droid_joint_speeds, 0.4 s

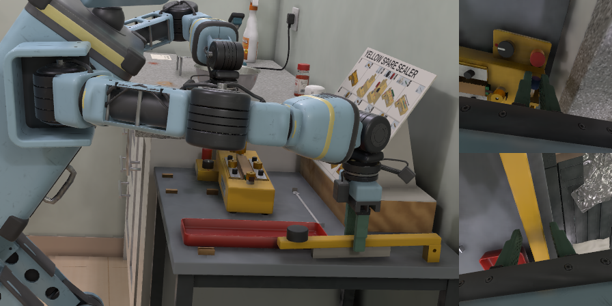R joints 127 43 -102 74 -85 81 28, 628 -330 38, 4 0 -100, 5 -100 0, 46. L joints 143 46 -108 126 -79 80 76, 413 185 87, 0 0 -100, 0 100 0, 14. Torso joints 330. Base. Camera 217 -1636 536, 12 96 -25, 99 -10 9

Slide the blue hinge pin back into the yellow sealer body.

[0.11, -0.01, 0.04, 0.08, 0.03, 0.12, 0.24, 0.58, -0.03, -0.04, 0.01, -0.13, 0.00, 0.01, -0.09, 1.00, 0.000, 0.000, 0.000, 0.000]
